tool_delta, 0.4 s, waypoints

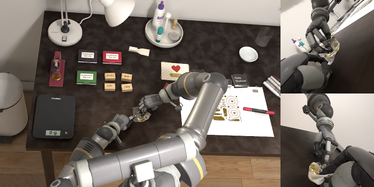R 212 1584 972, -36 92 -16, -87 -40 -29, 0, tips 12 33 104, 18 43 106, 4 44 105, -11 44 102, -23 45 92. L 134 1613 920, 21 92 32, -50 39 -77, 0, tips 27 -65 80, 23 -91 102, 5 -33 54, -8 -32 50, -18 -32 46. Camera 2360, 10 82 56, 99 -12 0

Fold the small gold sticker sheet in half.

R501504500479500500513t502492498i500512498m500508500r501511500l500508500 L500501502499500500500t500500500i501504501m499500500r500500500l500501501
